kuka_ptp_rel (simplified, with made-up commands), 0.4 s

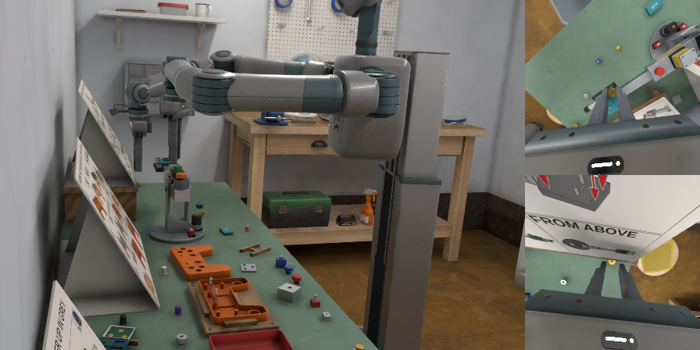R joints 96 28 -116 64 105 -72 21, 756 -266 73, 0 0 -100, 21 -98 0, 30. L joints 88 13 -83 90 88 -96 61, 612 -12 169, 0 0 -100, 26 97 0, 19. Torso joints 668. Base. Camera 491 1651 503, -9 -97 -22, -100 8 6

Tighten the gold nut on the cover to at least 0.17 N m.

R: PTP_REL {A1 0.04, A2 0.00, A3 0.01, A4 -0.01, A5 0.02, A6 -0.05, A7 -0.01}
L: PTP_REL {A1 0.50, A2 -0.03, A3 -0.66, A4 -0.07, A5 0.45, A6 0.38, A7 -48.78}
L: GRIP(0.0)
